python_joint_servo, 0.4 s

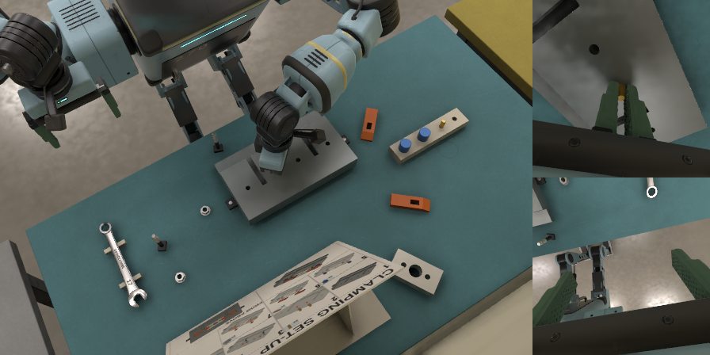R joints 32 127 37 111 138 -103 40, 343 -336 296, 0 0 -100, 0 -100 0, 110. L joints 139 7 -100 87 -73 83 -59, 496 -26 57, 0 0 -100, 70 -71 0, 9. Torso joints 331. Base. Camera 928 -245 1002, -40 17 -90, 51 86 -6
right.servo_j([0.551, 2.208, 0.638, 1.945, 2.409, -1.792, 0.694])
right.gripper.move(0.110)
left.servo_j([2.422, 0.129, -1.751, 1.511, -1.270, 1.451, -1.022])
left.gripper.move(0.009)
torso.move(0.331)
base.move(0.000, 0.000, 0.000)

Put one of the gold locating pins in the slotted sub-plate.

right.servo_j([0.549, 2.209, 0.638, 1.944, 2.409, -1.791, 0.693])
left.servo_j([2.413, 0.129, -1.758, 1.514, -1.281, 1.444, -1.021])
left.gripper.move(0.008)
